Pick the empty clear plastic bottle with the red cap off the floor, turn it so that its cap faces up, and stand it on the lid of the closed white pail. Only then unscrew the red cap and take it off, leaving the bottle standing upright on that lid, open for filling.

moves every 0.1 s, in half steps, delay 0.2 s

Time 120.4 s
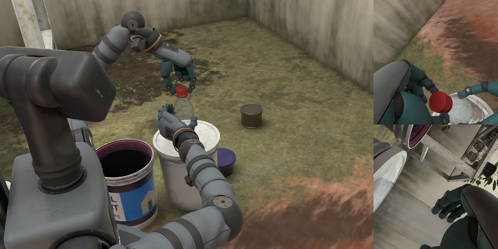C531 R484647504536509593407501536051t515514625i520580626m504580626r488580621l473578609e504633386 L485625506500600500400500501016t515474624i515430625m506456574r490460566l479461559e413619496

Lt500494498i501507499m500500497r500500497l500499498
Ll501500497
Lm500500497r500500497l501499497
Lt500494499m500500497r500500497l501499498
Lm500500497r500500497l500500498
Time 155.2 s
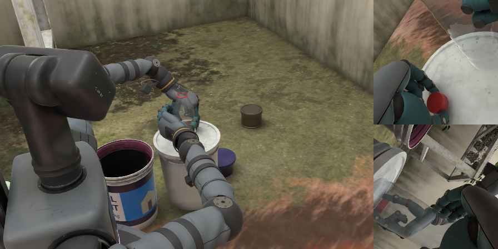C531 R484647504536509593407501536056t515511624i520582625m504582625r487581621l473579609e504633386 L486671533500600501405500532016t515474624i515430625m506454563r490457556l478459551e420612497

L497506498t500511500i500492500m500501505r500500503l500501503
Ri499501500m500501500 Lt500512501i500491501m500501506r500502506
Rt500500501m500499500 Lt500512501i500491501m500500506r500501504l501503504
Rt500497501i500503500m500501500r500502500l500503500 L495504497t500511500i500491500m500500506r500502505l501501504
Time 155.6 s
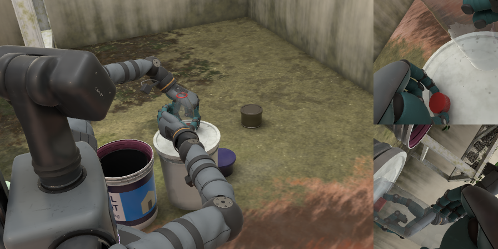C531 R484647504536509593407501536057t515511624i520583625m504583625r487583621l473580609e504633386 L486671533500600501405500532020t515476624i516427625m506455564r490457557l478459552e420612497

Rm500502500r500503500l500506500 Lt499510500i499490500m500501505r500502504
Ri501502500l500507500 L497502498t500509500i499490500m500501504l500499503
Rt500496500i501503500m500504500r500504500l500506500 L497496498t500508500i499490500r500500502l500500502
Rt500497500i501502500 L497488498i499490500
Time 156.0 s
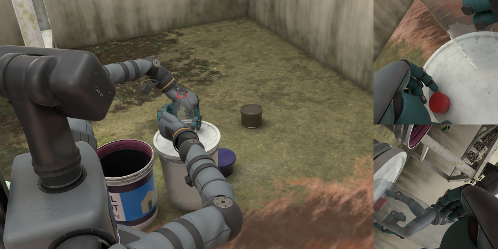C531 R484647504536509593407501536061t515509624i520585625m504584625r487585621l473584609e504633386 L486671532500600501405500532035t515488624i516420625m506456572r490459563l479461557e420612497

Rt500494500i500505500m500506500r500506501l500504498 L498480499t500499500i500498500r500500501l500500501
Rt500498500i500502500m500502500r500502501l500503499 L498476499t500496500i500502500
Rt500494500i500506500m500506500r500506500l499507497 L498470499t500491500i501509500m500500499r500500499l501500499
L499470497t500498500i500504500m500500501r499500500l501500501
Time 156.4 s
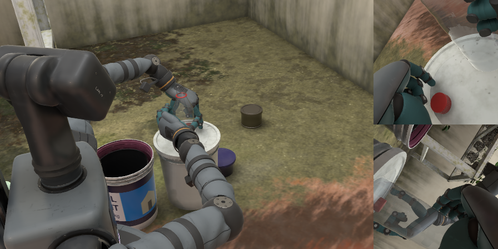C531 R484647504536509593407501536068t515505624i521588625m504588625r487589621l473589609e504633386 L485669533500600501405500532047t515495624i515409625m506456574r490460565l478461559e419612497

L498482496t500497500i500503500
L498494496t500502500m500500501r500500501
hold
L499498497
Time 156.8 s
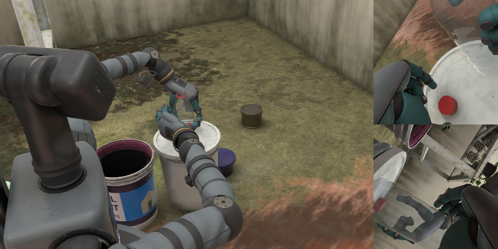C531 R484647504536509593407501536080t515500624i521594625m503594625r487595621l473592608e504633386 L486664533500600501405500532038t515489624i515415625m506456574r490460566l479461559e419611496

Rt500497500i500503500m501503500r500503500l499506498 L498496499t500503500i500498500
R495498489m501504500l499506497 L494488501t500503500i500497500
R492498480m500503500 L490478501i500498500
R489498473t500495500i500504500m500505500r500505500l499506497 L487468501t500504500i500497500
R487498469t500497500i500503500m500503500r500503500l499505498 L484464502t500503500
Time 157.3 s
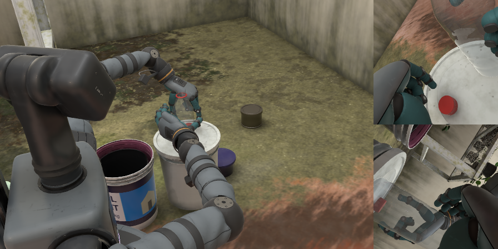C531 R484647503536509593407501536085t515497624i521597625m504597625r487597621l473595607e505633385 L485663533500600501405500532042t515492624i515414625m506456574r490460566l479461560e419611496

R485496466t501495499i500505500m500506500r500506500l499507497 L482462502t500505500i500496500
R487496462m500503500r500503500 L481460504t500502500i500498500
R487498458t500495499i500505499m500505500r500505500l500505497 L481454504t500504500i500496500
R490496454 L478450504t500502500
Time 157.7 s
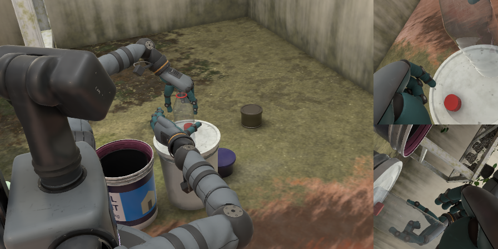C531 R481647496536509593407501536094t515493624i521601625m504601625r487602621l472599605e508634380 L482656534500600501405500532047t515496624i515411625m506456574r490460566l479461560e417611496

R494494452 L474450502t500505500i500495500
R499492451 L470450502t500502500i500498500
R502492451 L467452502t500505500i500496500
R505494453 L464452503t500502500i500498500
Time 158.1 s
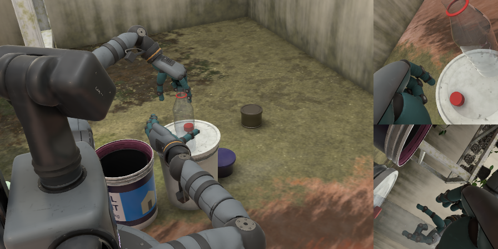C531 R479646486536509593407501536096t515488623i521605624m504606625r487606621l473602604e513635373 L477645535500600501405500532053t515499624i515406625m506456574r490460566l479461560e416608495

R510492456 L462454503t500505500i500496500
R513490456 L461458505t500502500
R515490457 L463462504t500504500i500496500
R516490458 L466466501
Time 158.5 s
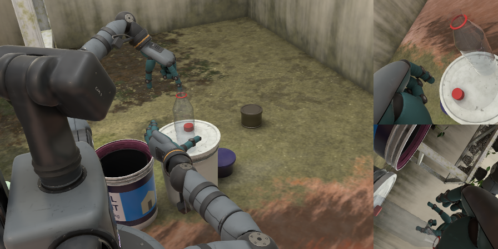C531 R480645476536509593407501536096t515488623i521605624m504606625r487607621l473602604e517635364 L470635536500600501405500532060t515504624i515402625m506456574r490460566l479461560e415605495

R516492462 L467470499t500504499i500497499
R514494468 L469474499
R513496473 L475478498t500504499i500495498
R512498479 L481482499
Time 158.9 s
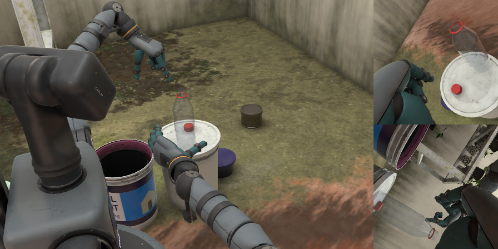C531 R484643467536509593407501536096t515488623i521605624m504606625r487607621l473602604e520633354 L462627537500600501405500532065t515508624i515400625m506456574r490460566l479461560e414602494

R505498489 L488488499
R502498497
hold
hold
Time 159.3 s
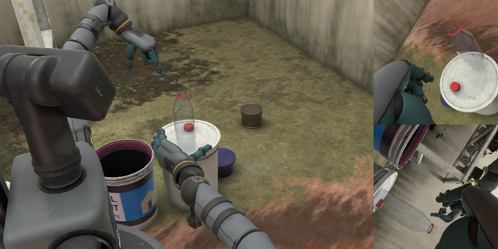C531 R486642462536509593407501536096t515488623i521605624m504606625r487607621l473602604e521632349 L458624537500600501405500532070t515512623i515399625m506456574r490460566l479461560e415600493

hold
hold
R498500499 L499502497
hold
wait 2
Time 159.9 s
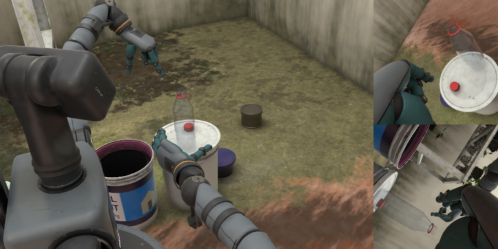C531 R486642462536509593407501536096t515488623i521605624m504606625r487607621l473602604e521632349 L458624537500600501405500532070t515512623i515399625m506456574r490460566l479461560e414600493

hold
hold
hold
hold
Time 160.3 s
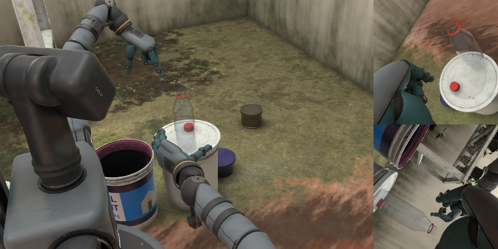C531 R486642462536509593407501536096t515488623i521605624m504606625r487607621l473602604e521632349 L458624537500600501405500532070t515512623i515399625m506456574r490460566l479461560e414600493

hold
hold
hold
hold
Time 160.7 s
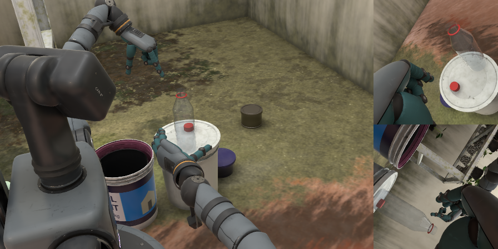C531 R486642462536509593407501536096t515488623i521605624m504606625r487607621l473602604e521632349 L458624537500600501405500532070t515512623i515399625m506456574r490460566l479461560e414600493

done
